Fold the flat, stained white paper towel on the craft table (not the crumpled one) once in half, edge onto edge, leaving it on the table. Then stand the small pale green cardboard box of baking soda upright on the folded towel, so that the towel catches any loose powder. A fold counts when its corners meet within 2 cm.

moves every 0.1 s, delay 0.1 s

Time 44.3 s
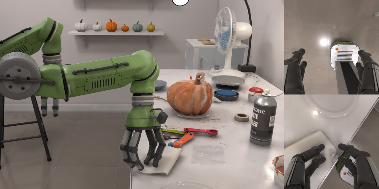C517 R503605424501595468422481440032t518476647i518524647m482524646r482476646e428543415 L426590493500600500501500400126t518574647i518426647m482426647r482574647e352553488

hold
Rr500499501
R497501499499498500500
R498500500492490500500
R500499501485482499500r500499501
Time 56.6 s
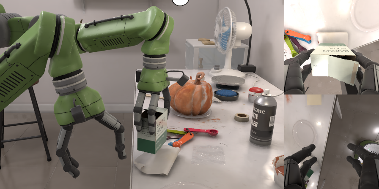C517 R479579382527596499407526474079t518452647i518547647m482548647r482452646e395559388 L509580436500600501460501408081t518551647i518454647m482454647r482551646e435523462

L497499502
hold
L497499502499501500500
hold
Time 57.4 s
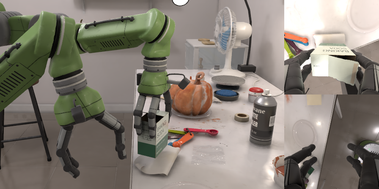C517 R479579382527596499407526474079t518452647i518547647m482548647r482452646e395559388 L509582433500600500458500409081t518551647i518454647m482454647r482551646e436523461

hold
L496500503
L496500504
hold
hold
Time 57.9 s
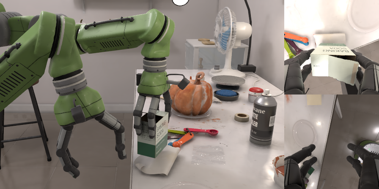C517 R479579382527596499407526474079t518452647i518547647m482548647r482452646e395559388 L509582434500600500458500409081t518551647i518454647m482454647r482551646e435523461

hold
L497507501
L497514501
L498515502
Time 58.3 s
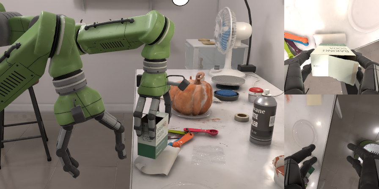C517 R479579382527596499407526474079t518452647i518547647m482548647r482452646e395559388 L509583434500600500458500409081t518551647i518454647m482454647r482551646e435523461

L500511502
L501508502
L500508502
L500506501
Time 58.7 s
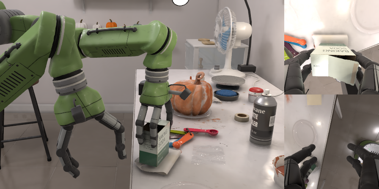C517 R479579382527596499407526474079t518452647i518547647m482548647r482452646e395559388 L511589434500600500458500409081t518551647i518454647m482454647r482551646e437524461

L498507501
L497506502
L496506502
L495503502
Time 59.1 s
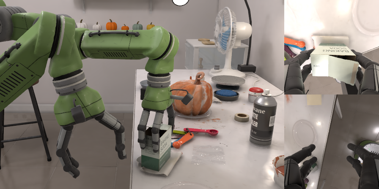C517 R479579382527596499407526474079t518452647i518547647m482548647r482452646e395559388 L512592434500600500458500409081t518551647i518454647m482454647r482551646e438523461

hold
hold
hold
L495500502t500493500i500516499m500516499r500480499
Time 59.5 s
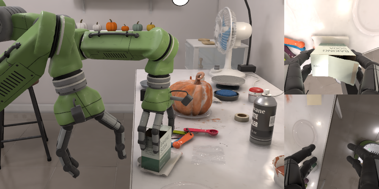C517 R479579382527596499407526474079t518452647i518547647m482548647r482452646e395559388 L512593434500600500458500409081t518551647i518454647m482454647r482551646e438524461

Lt500497500i500506500m500506500r500492500
L495500502t500501500i500499500m500499500r500501500
Lt500501500i500499500m500499500r500501500
Lt500502500i500499500m500499500r500502500
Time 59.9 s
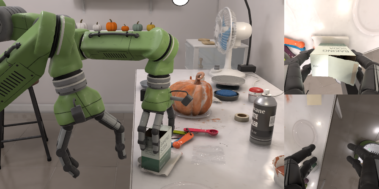C517 R479579382527596499407526474079t518452647i518547647m482548647r482452646e395559388 L512593434500600500458500409085t518553647i518452646m482452646r482552646e438524461

Lt500502500i500499500m500499500r500502500
Lt500505500i500495500m500494500r500504500
Lt500509500i500486500m500486500r500510500
Lt500513499i500482500m500483500r500514500
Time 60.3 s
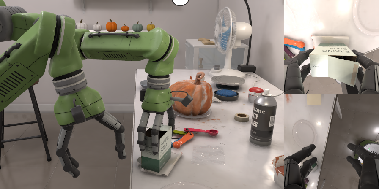C517 R479579382527596499407526474079t518452647i518547647m482548647r482452646e395559388 L512593434500600500458500409091t518556647i518449647m482448647r482555646e438524461

Lt500512499i500484500m500485500r500513500
Lr500507500
hold
hold
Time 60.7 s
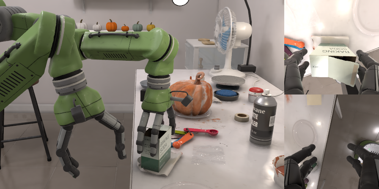C517 R479579382527596499407526474079t518452647i518547647m482548647r482452646e395559388 L512593434500600500458500409123t518570646i518431647m482431647r482569646e438524461

Lt500499500
hold
hold
hold
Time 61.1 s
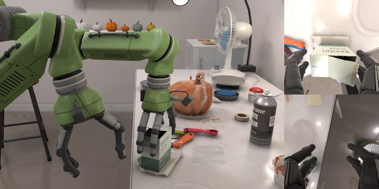C517 R479579382527596499407526474079t518452647i518547647m482548647r482452646e395559388 L512593434500600500458500409123t518569646i518430647m482431647r482569646e438524461

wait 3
L495498502
L495489502
L495478502e503492501
L496472502e503489500
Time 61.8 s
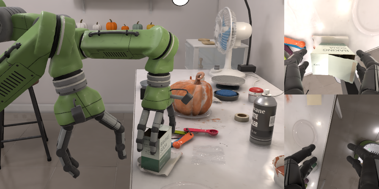C517 R479579382527596499407526474079t518452647i518547647m482548647r482452646e395559388 L512592434500600500458500409123t518569646i518431647m482431647r482569646e438523461

L496471502e504486500
L495471504e506487501
Re505500500 L494471507e504487503
L493473516500499500500
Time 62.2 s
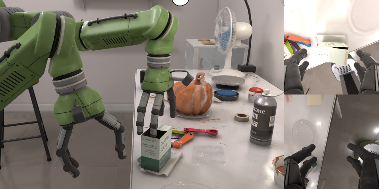C517 R479579382527596499407526474079t518452647i518547647m482548647r482452646e395559388 L512580434500600500458500409123t518569646i518431647m482431647r482569646e437521461

L492473525500497500500
L491479536500492501500
L490483544500486501500
L489489548500480501500
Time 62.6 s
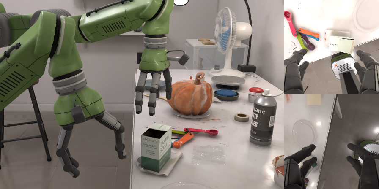C517 R479579382527596499407526474079t518452647i518547647m482548647r482452646e395559388 L510569443501600500462500407123t518569646i518431647m482431647r482569646e435520466

L489492550500476501500
L489494551500474501500
L489494550500474501500
L492496534500482501500
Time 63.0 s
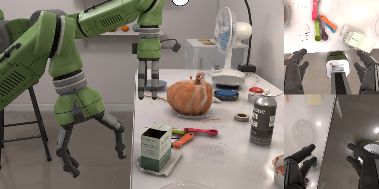C517 R479579382527596499407526474079t518452647i518547647m482548647r482452646e395559388 L506565465501600499497499400123t518569646i518431647m482431647r482569646e430520477

L495499514
hold
L498500500501500500500
hold
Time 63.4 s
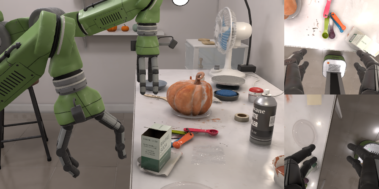C517 R479579383527596499407526474079t518452647i518547647m482548647r482452646e395559388 L505564471500600499509499400123t518569646i518431647m482431647r482569646e428519481

hold
hold
hold
hold
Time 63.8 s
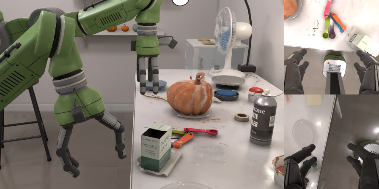C517 R479579383527596499407526474079t518452647i518547647m482548647r482452646e395559388 L505564472500600500509500400123t518569646i518431647m482431647r482569646e428519481

hold
hold
hold
hold
